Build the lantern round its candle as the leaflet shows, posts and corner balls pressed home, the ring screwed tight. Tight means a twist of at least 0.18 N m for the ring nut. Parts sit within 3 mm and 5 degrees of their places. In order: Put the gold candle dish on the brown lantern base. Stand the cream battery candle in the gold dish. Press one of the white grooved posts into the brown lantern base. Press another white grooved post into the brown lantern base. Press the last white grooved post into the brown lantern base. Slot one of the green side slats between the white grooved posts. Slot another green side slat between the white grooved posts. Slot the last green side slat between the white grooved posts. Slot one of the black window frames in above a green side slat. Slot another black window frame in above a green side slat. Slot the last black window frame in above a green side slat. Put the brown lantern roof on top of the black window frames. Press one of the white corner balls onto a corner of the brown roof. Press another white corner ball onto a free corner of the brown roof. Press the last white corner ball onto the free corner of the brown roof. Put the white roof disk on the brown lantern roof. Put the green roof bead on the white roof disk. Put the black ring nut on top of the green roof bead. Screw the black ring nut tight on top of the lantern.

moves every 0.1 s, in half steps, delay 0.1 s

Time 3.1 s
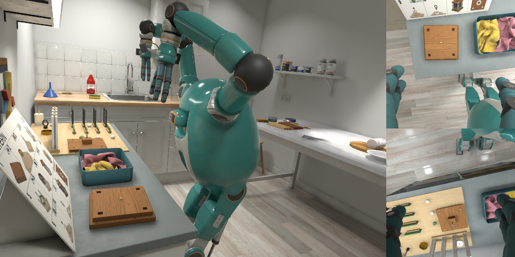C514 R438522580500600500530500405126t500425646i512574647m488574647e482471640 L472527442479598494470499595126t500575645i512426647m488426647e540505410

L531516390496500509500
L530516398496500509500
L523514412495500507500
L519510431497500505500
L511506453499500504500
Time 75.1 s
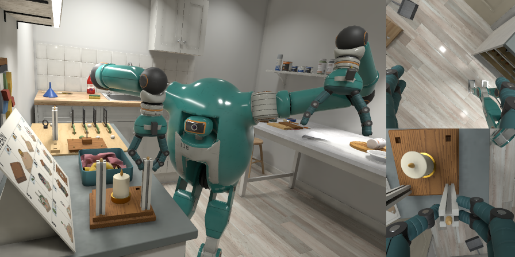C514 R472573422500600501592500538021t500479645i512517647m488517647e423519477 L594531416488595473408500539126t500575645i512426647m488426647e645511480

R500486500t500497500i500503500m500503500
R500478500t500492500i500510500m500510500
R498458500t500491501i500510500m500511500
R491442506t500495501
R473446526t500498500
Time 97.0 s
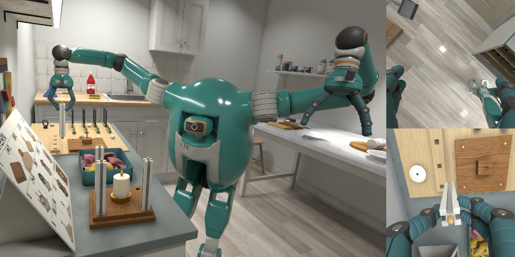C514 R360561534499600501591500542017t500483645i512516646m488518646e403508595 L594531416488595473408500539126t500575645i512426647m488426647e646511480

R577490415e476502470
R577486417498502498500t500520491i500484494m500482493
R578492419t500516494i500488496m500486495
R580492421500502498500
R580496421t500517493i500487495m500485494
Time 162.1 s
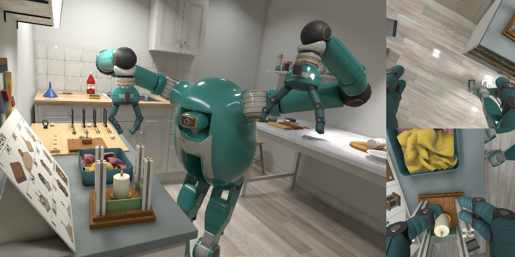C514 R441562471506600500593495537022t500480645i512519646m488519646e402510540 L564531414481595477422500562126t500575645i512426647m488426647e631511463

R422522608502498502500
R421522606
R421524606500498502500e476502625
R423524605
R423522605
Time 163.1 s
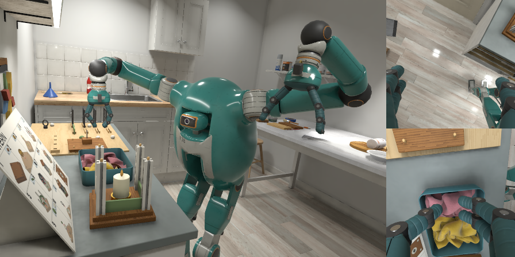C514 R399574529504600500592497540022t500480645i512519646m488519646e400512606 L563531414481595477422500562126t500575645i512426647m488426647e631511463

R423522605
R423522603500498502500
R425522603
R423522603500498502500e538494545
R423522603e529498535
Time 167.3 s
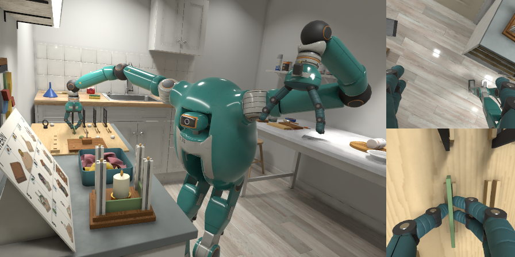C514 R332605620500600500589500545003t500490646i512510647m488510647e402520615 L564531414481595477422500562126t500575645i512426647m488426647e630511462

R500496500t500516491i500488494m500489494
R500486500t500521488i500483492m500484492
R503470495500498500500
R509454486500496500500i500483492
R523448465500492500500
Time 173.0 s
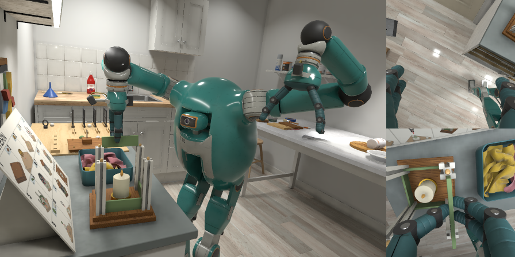C514 R444562443501600508466493594000t500492645i512509646m488509646e426513511 L564531414481595477422500562126t500575645i512426647m488426647e630511463

R502508502497500507500
R502508500499500504500
R500506500
R502502500
hold
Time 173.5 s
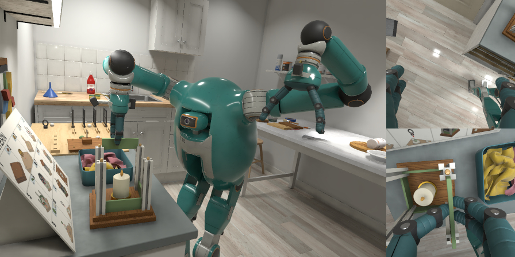C514 R444564443496600507466492594000t500492645i512509646m488509646e425513511 L564531414481595477422500562126t500575645i512426647m488426647e630511463

hold
R500510500t500515493i500484492m500487495
R500524500498500498500t500513494i500486493m500489496
R498540502489500496500t500512495i500487494m500490496
R496550503482500493500t500511495i500488494
R497554505476500491500m500491496
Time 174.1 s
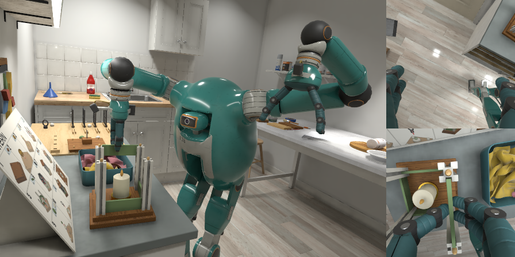C514 R444572444499600500466500594001t500491645i512509646m488509646e420518514 L564531414481595477422500562126t500575645i512426647m488426647e630511463

R497556505471500488500t500510496i500489495m500492497
R499556504469500486500
R499558504469500488500i500490495
R497558505469500488500i500490496m500493497e453538552
R499558504471500488500i500491496
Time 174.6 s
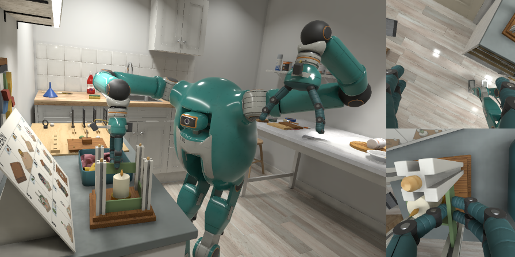C514 R444587444509595472467530590002t500490646i512508646m488509646e405528528 L564531414481595477422500562126t500575645i512426647m488426647e630511462

R501556504480500492500t500511495
R500552502489500494500m500494498
R500542500493500497500i500492497
R500530498
R500514498
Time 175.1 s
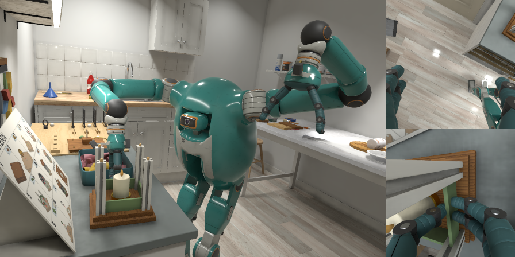C514 R444599445513591461469541586002t500489646i512508645m488509646e402537533 L564531414481595477422500562126t500575645i512426647m488426647e630511462

R500506498
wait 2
Rt500506497i500496498m500497499
R500500498t500499500i500499500m500499500
R500498498t500499500i500502500m500502500
R500494498t500498500i500503500m500503500
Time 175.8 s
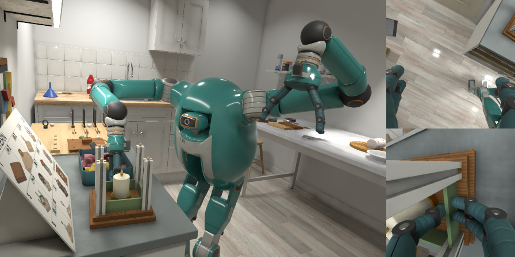C514 R444600445514591461469541586005t500487647i512509646m488509646e402537533 L564531414481595477422500562126t500575645i512426647m488426647e630511462

R500484500t500497499i500504500m500504500
R500468500502500502500t500492499i500508500m500509500
R499436496518500507500i500508500
R501408494535500513500i500506501m500505501
R501392496549500519500t500499500m500502501
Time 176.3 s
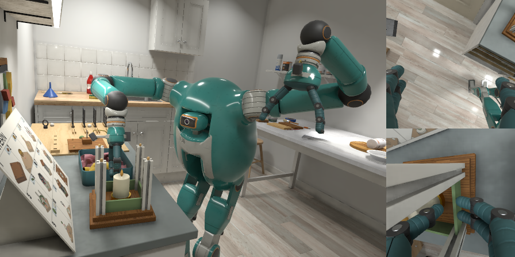C514 R443586444509596473467528590021t500480646i512517646m488518646e406528527 L563531415481595477422500562126t500575645i512426647m488426647e630511462

R501392504558500523500
R483416536546504517500i500501500
R460454575527510511500
R438486606511516506500
R432498618502516502500
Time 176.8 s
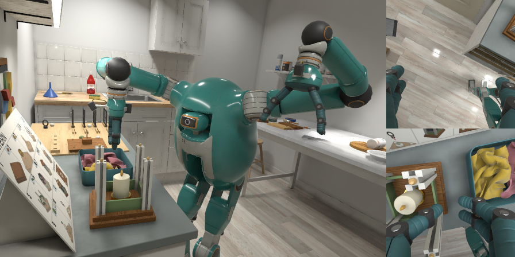C514 R436569459496600506473493596022t500480646i512519646m488519647e410514525 L564531414481595477422500562126t500575645i512426647m488426647e630511462

R432504620500516500500e428490619
R437504621500516500500
R437502623500516500500
R437504623500518500500
R435502623500518500500
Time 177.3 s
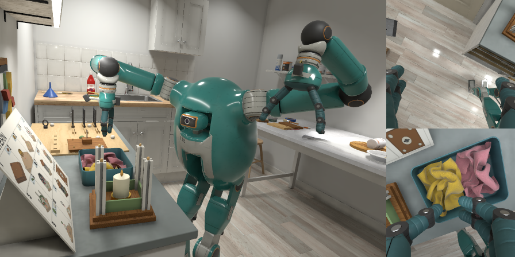C514 R418569492496600505488495599022t500480646i512519646m488519647e394513560 L564531414481595477422500562126t500575645i512426647m488426647e631511463

R437504623500518500500
R439504621500518500500
R441502620500518500500
R441502622500518500500
R442502626500520500500
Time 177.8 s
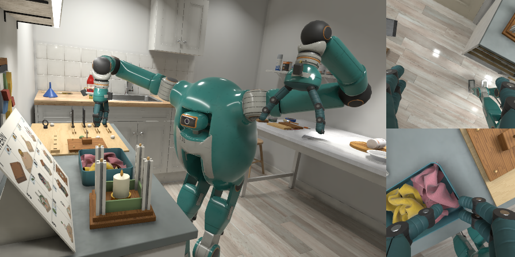C514 R401570526497600504505496600022t500480646i512519646m488519647e397512598 L564531414481595477422500562126t500575645i512426647m488426647e631511463

R444502626500520500500
R444502626500520500500
R444502628500520500500e573490599
R446504627500520500500e573498587
R446502627500522500500
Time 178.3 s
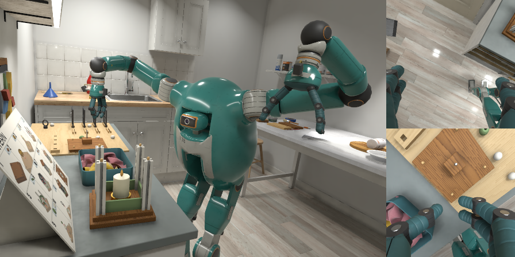C514 R386571561498600503524497597022t500480646i512519646m488519647e416509628 L564531414481595477422500562126t500575645i512426647m488426647e630511463

R447500629500522500500
R451502630500522500500
R452502628500524502500e557500540
R453502630500524502500e547504531
R455500630500524500500e537502523
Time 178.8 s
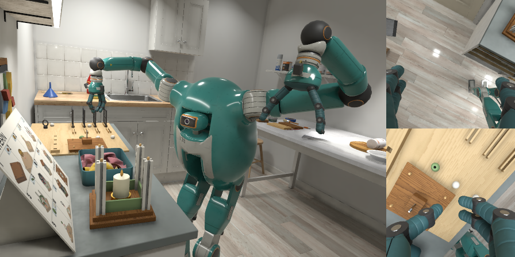C514 R373571596499600502545498590022t500480646i512519646m488519647e432508641 L564531414481595477422500562126t500575645i512426647m488426647e630511462

R459500631500526500500e530500516
R461502630500528502500e521502512
R463502632500528502500e512504508
R468500633500528500500e502504502
R474500634500530500500e494506499
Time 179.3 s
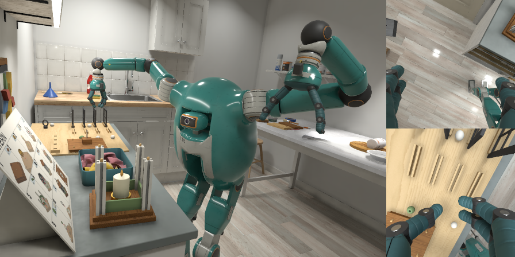C514 R363571633500600501566499575022t500480646i512519646m488519647e437509644 L564531414481595477422500562126t500575645i512426647m488426647e630511463

R478502633500532500500e485510495
R483502630500534500500e476512491
R488504625500534500500e464516485
R493508607500530500500e460520482
R497514588500524500500
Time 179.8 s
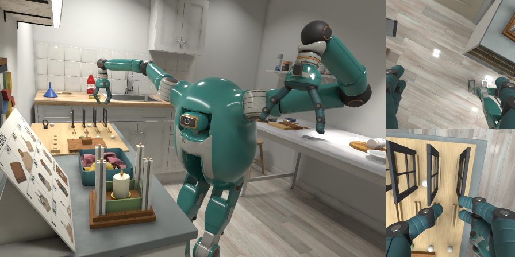C514 R359573668500600499586500552022t500480646i512519646m488519647e429513641 L564531414481595477422500562126t500575645i512426647m488426647e630511463

R499520553500516500500
R498524521
R498518502502502502500
R500508500
hold
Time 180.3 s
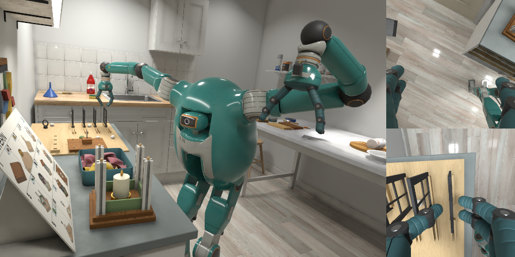C514 R359577675500600500589500545022t500480646i512519646m488519647e425517639 L564531414481595477422500562126t500575645i512426647m488426647e630511463

hold
R498506498
R500514498
R500522498
R500528500
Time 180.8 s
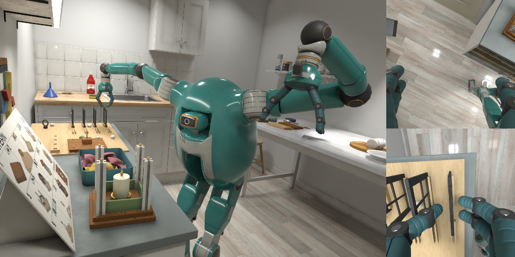C514 R359580674500600500589500545022t500480646i512519646m488519647e425518639 L564531414481595477422500562126t500575645i512426647m488426647e630511463

R500526500
R500518500
R500508500
hold
hold
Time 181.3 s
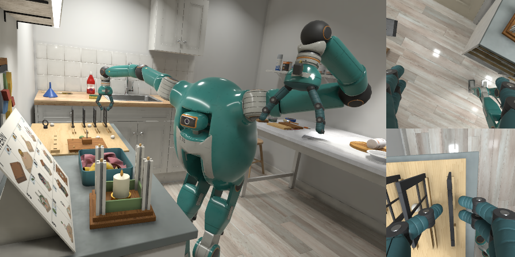C514 R359584674500600500589500545022t500480646i512519646m488519647e425519640 L564531414481595477422500562126t500575645i512426647m488426647e630511463

Rt500506500i500496501m500495500
hold
Rt500506500i500495500m500494500
Rt500506500i500494500m500494500
Rt500506500i500494500m500494500
Rt500506500i500494500m500494500
